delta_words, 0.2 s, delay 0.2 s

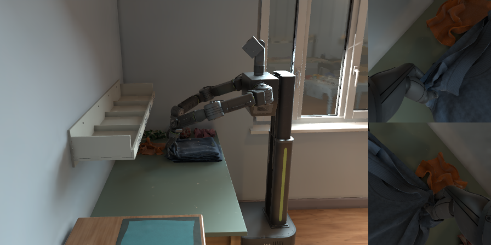R -82 803 2085, 37 93 2, -93 38 -6, 0, tips 22 48 98, 16 68 109, 3 38 105, -11 57 102, -23 58 92. L -79 805 1870, 37 93 1, 93 -37 1, 3, tips 14 -26 105, 18 -42 105, 7 -42 105, -10 -38 102, -23 -71 92. Base. Camera 867, -1 31 95, 100 2 0

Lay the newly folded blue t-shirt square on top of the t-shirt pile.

R left 6 up 1 cw 1 tipleft 5 open 52t491456506i501508497m500537500r500516501l500517500 L left 4 up 1 near 1 tipleft 4 open 51t499523500i499467501m497468501r499462500l500494499 B500500500
